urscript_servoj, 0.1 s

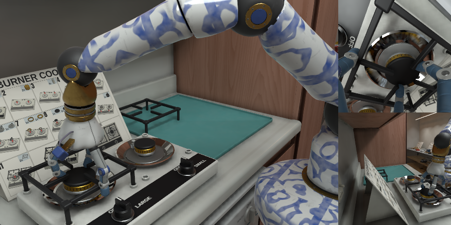R joints -60 44 -25 75 13 59 35, 491 389 96, 14 -1 -99, 99 0 14, 91, tips 0 -73 145, 31 31 146, -31 31 146. Torso joints 582. Base. Camera -45 715 472, 61 -71 -36, -76 -65 -2
servoj([-1.0385, 0.7645, -0.4344, 1.3030, 0.2286, 1.0353, 0.6183])
rq_move(91)
set_thumb([0.000, -0.073, 0.145])
set_index([0.031, 0.031, 0.146])
set_middle([-0.031, 0.031, 0.146])
set_torso([0.582])
set_base([0.000, 0.000, 0.0000])

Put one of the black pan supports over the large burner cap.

servoj([-1.0409, 0.7592, -0.4347, 1.3154, 0.2285, 1.0227, 0.6179])
rq_move(118)
set_thumb([0.000, -0.047, 0.148])
set_index([0.022, 0.013, 0.143])
set_middle([-0.023, 0.013, 0.143])
set_base([0.000, 0.000, -0.0004])
